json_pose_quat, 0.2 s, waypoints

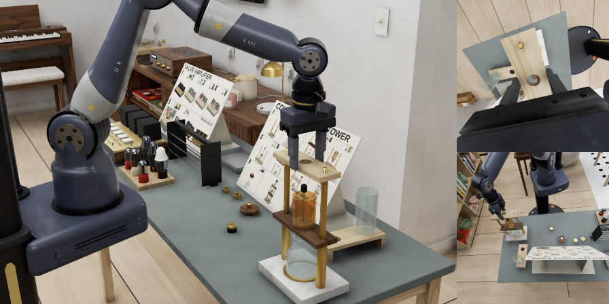R 383 -379 306, 0 0 -100, -97 25 0, 55. Base. Camera -497 -1098 762, 63 69 -36, 73 -68 -2
{"arm": {"position": [0.383, -0.379, 0.306], "rotation": [0.001, -0.612, 0.791, 0.000], "gripper": 0.055}, "base": [0.000, 0.000, 0.000]}

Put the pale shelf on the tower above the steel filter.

{"arm": {"gripper": 0.070}}
